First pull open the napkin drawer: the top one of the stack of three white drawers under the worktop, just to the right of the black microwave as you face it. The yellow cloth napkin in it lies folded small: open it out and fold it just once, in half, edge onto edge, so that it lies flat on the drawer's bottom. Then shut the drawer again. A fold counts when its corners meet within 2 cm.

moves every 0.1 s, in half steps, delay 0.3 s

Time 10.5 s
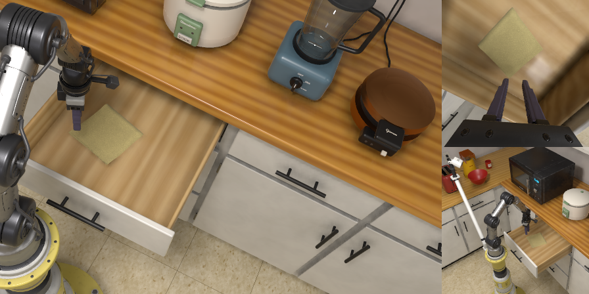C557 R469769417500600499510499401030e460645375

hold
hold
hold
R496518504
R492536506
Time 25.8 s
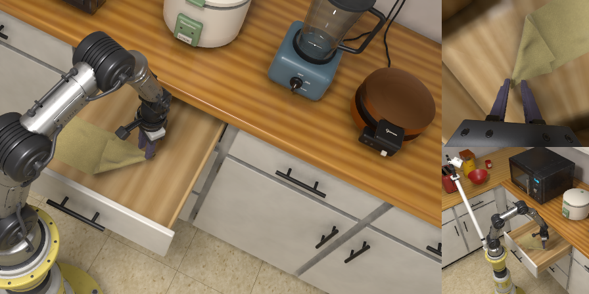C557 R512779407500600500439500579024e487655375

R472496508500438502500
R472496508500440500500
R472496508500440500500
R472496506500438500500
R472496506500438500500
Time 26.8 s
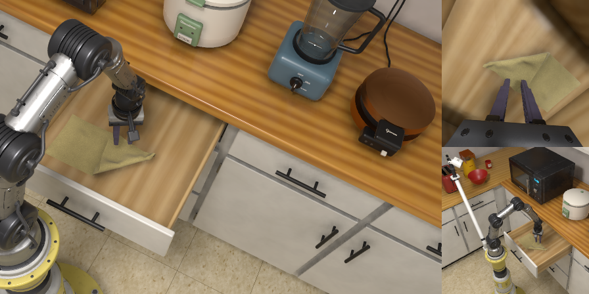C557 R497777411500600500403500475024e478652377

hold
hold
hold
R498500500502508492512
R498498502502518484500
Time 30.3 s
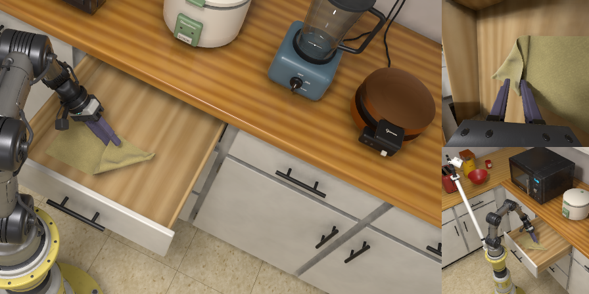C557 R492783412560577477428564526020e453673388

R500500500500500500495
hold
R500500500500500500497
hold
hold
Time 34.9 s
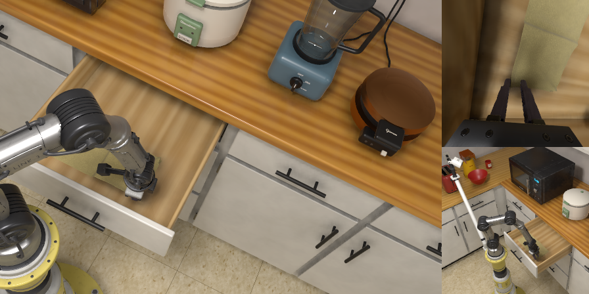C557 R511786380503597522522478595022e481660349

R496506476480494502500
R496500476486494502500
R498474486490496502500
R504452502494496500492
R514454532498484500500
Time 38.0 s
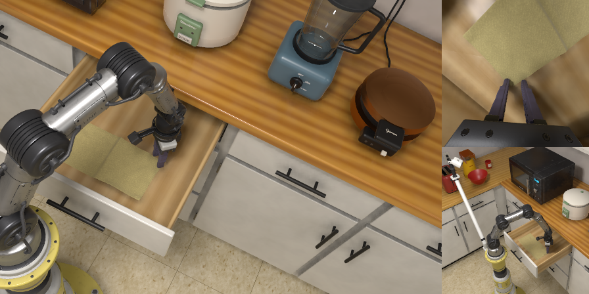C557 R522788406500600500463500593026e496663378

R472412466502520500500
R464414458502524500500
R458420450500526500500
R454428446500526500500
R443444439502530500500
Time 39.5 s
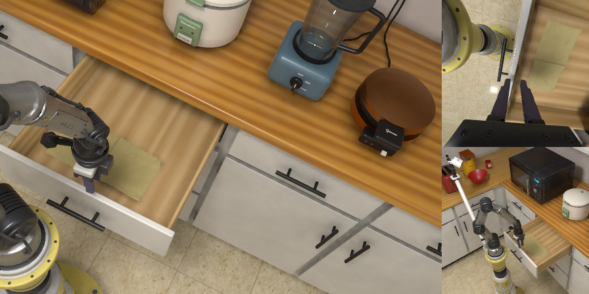C557 R485750366503600504528495596022e452629331

R494576494
R500566498
R500550500
R500542502
R500540502
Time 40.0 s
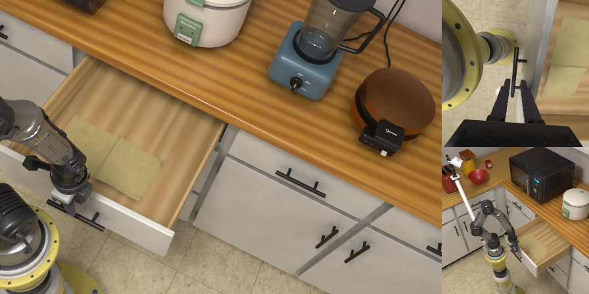C557 R476765357504600504539495592022e453635331

R500538500e518530520
R500534500e508530508
R500520500e502520502
Re500506498
R500500500
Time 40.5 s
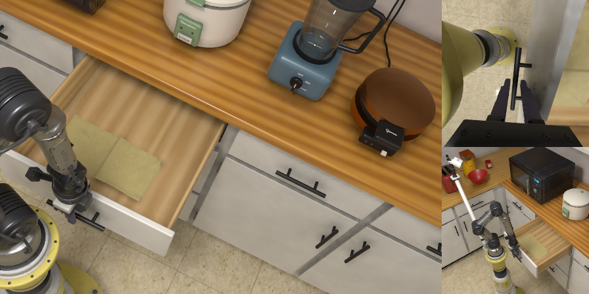C557 R476777357504600504539495592022e462643341

hold
R500500500500500500494
hold
R500500500500500500494
hold
R500500500500500500496
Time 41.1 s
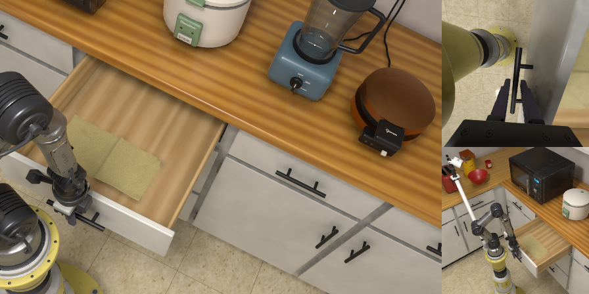C557 R476779357504600504539495592017e462645341

hold
R502500504
R510500520502500500500
R518500542504500498500
R531500566506500496500
R537500580508500494500
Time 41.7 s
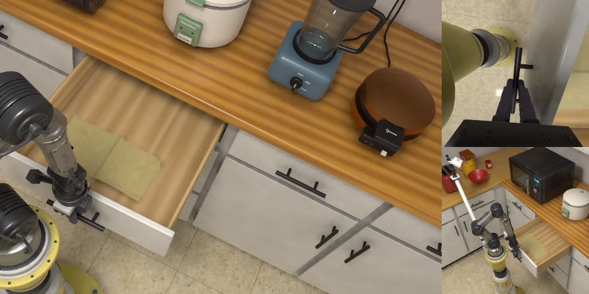C557 R476779357504600503539495592012e462645341

R539500588510500494500
R539500588512500494500
R539500588514500492500
R539500588514500492500
R539500588512500494500
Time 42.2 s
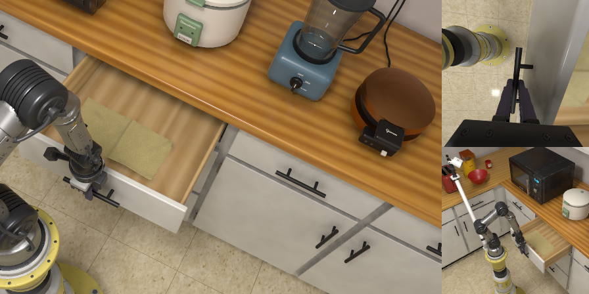C557 R483779373506600507539491591012e465647349

R539498588514500492500
R539498586514500492500
R539498586514500492500
R539498588514500492500
R539498588516500492500
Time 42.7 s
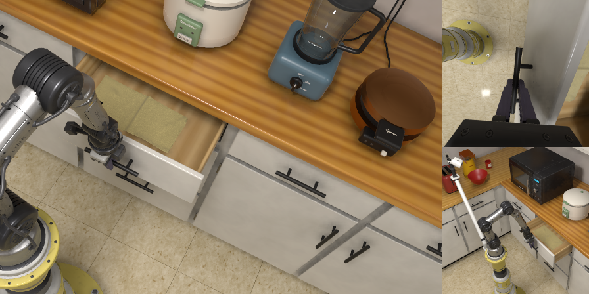C557 R494779397512597519538478590012e469651359

R539498586516500492500
R537498586516500492500
R537498582516500494500
R533498574514500494500
R527498562512500494500e504526514
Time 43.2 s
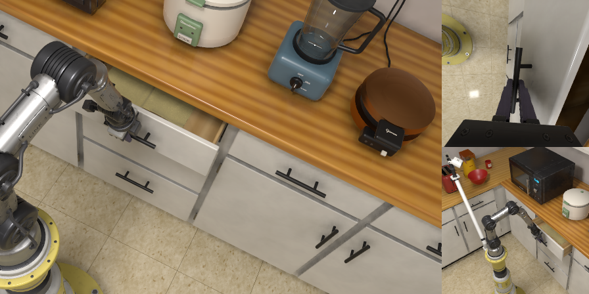C557 R502779417517594529537467587012e473656368

R522498550510500494500e500528504
R516498534508500496500e500518504
R510498524506500498500e502510506
R508498516504500498500
R506498514504500498500
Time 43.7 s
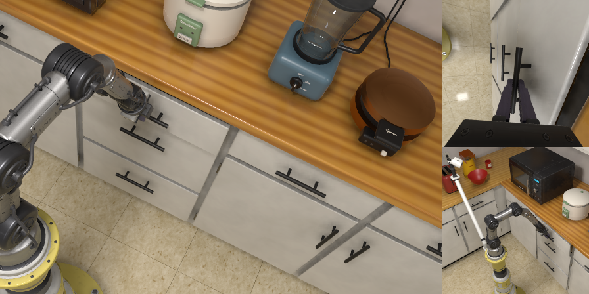C557 R510778436522589539535455582012e475663374

R504498510
R504498508
R504498506
R504498506502500498500
R504498506
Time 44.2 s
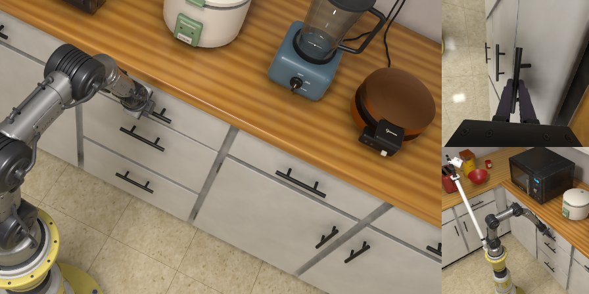C557 R512778439523588541535453581012e476665375

R504498506
R504498506502500500500
R502498506
R502498506
R502498506
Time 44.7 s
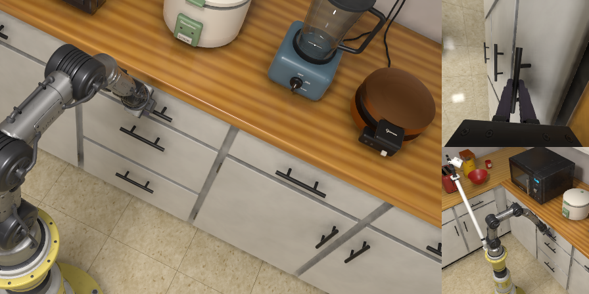C557 R512778441523588542535453581012e476666375

R504498506
hold
hold
R502498504502500498513
R500498500
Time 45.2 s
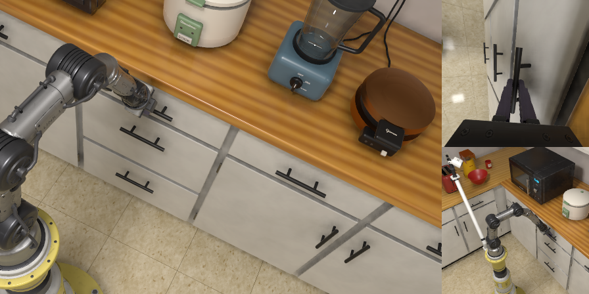C557 R512778441523588542535453581012e476666376

hold
R496500494
R496486492
R492470486
R488458478
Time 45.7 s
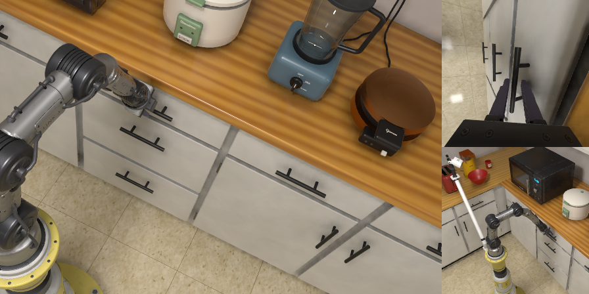C557 R513778441524587543534451580025e476665376

R484454470498500502540
R482450464496500504540
R480448456492500504540
R476446450490502506534
R474446450488502506500
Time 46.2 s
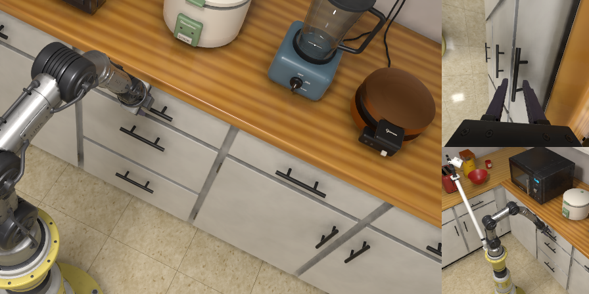C557 R510768436523588542535452581039e473658369

R478456458488500506500
R486468468492500506500
R492484482
R498496494498500500500
R500500500
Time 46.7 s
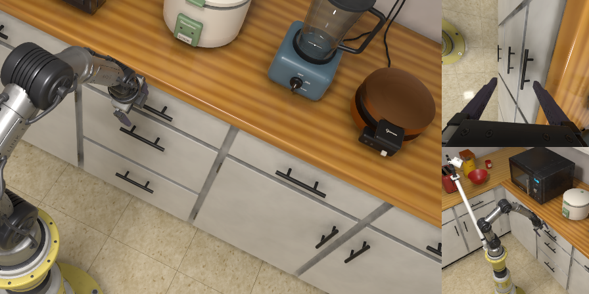C557 R503755424519592534537461584080e466647357

hold
hold
hold
hold
hold
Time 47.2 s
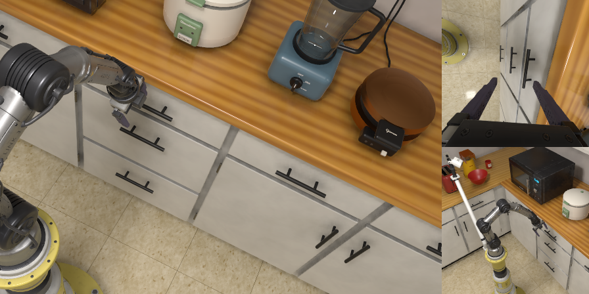C557 R503753422518593533538462585080e465645355

hold
hold
hold
hold
hold
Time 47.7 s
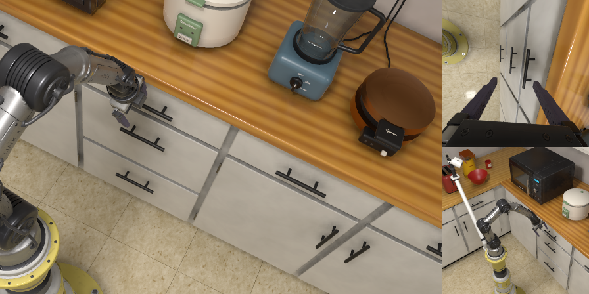C557 R503753422518593533538462585080e465645355

hold
hold
hold
hold
hold
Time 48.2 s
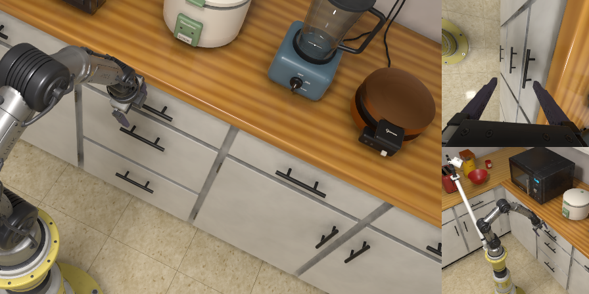C557 R503753422518593533538462585080e465645355

done
